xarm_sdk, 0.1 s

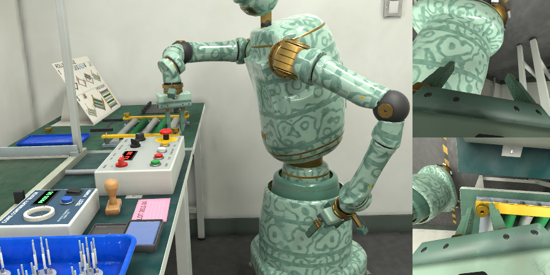R 487 84 821, 0 0 -100, 99 13 0, 33. L 28 258 485, 23 -59 -77, 93 37 -1, 110. Base. Camera 547 1545 1165, -11 -96 -25, -99 12 -4
right.set_servo_cartesian([487.1, 84.0, 821.3, -179.7, 0.1, 97.5])
right.set_gripper_position(255)
left.set_servo_cartesian([27.9, 258.3, 484.9, -179.4, 39.2, 112.1])
left.set_gripper_position(850)
base.move(0.0, 0.0, 0.0)

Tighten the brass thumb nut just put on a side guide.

right.set_servo_cartesian([487.4, 84.2, 820.8, -179.7, 0.1, 126.0])
left.set_servo_cartesian([27.8, 258.2, 484.9, -179.4, 39.2, 112.1])
base.move(-0.1, 0.0, 0.0)
